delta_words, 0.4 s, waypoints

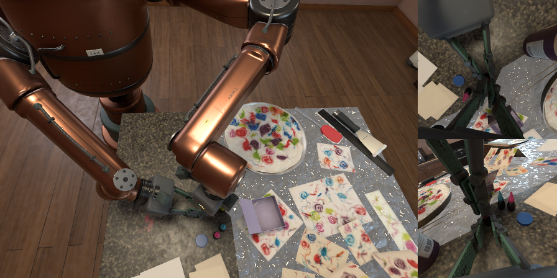R 33 661 140, 85 52 -9, -11 0 -99, 19. L 49 616 139, 1 100 0, 63 -1 77, 5. Camera 684, 6 87 50, 100 -7 0

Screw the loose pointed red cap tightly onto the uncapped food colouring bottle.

R right 0 close 18 L left 1 down 3 away 1 cw 56 close 5
